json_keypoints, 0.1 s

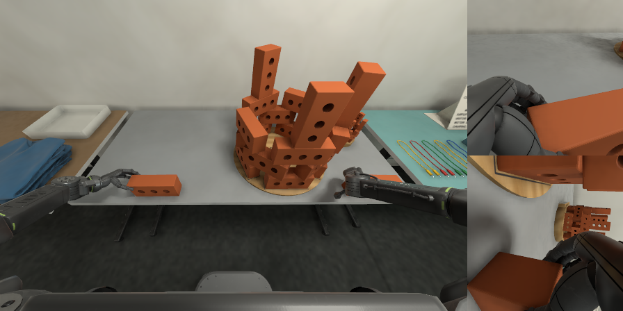R 493 -533 67, -1 -71 -70, 100 0 -1, 54, tips 12 7 105, 17 74 105, 3 74 106, -11 74 102, -23 69 92. L 490 434 72, 0 -70 -71, -100 1 -1, 55, tips 14 -7 105, 18 -74 105, 4 -74 105, -10 -74 102, -23 -69 92. Base. Head 0 49. Camera 130 1 660, 66 0 -75, 0 -100 0
{"right": {"points": [494.5, -447.0, 150.8, 455.9, -532.5, 67.1, 530.3, -532.8, 66.2], "thumb": [12.4, 7.1, 104.7], "index": [17.2, 74.0, 105.3], "middle": [2.7, 74.2, 105.5], "ring": [-10.9, 74.2, 102.2], "little": [-23.2, 68.7, 92.0]}, "left": {"points": [489.9, 518.9, 157.3, 452.6, 434.7, 71.8, 527.1, 434.2, 72.3], "thumb": [13.6, -6.6, 104.6], "index": [18.1, -73.6, 105.4], "middle": [3.7, -73.8, 105.5], "ring": [-9.9, -73.8, 102.2], "little": [-23.4, -68.7, 92.0]}, "base": [0.0, 0.0, 0.000], "head": [0.000, 0.851]}

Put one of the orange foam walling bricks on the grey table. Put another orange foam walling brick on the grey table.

{"right": {"points": [494.7, -448.0, 152.3, 455.3, -533.2, 68.5, 531.2, -533.5, 67.5], "thumb": [12.6, 6.6, 104.7], "index": [17.2, 76.0, 105.3], "middle": [2.9, 74.9, 105.4], "ring": [-10.9, 76.2, 102.2], "little": [-23.2, 70.7, 92.0]}, "left": {"points": [490.4, 518.0, 159.6, 451.8, 434.1, 74.0, 528.1, 433.5, 74.2], "thumb": [13.6, -6.3, 104.6], "index": [18.1, -75.6, 105.4], "middle": [3.7, -75.8, 105.5], "ring": [-9.9, -75.8, 102.2], "little": [-23.4, -70.7, 92.0]}, "base": [0.2, -0.1, 0.000]}
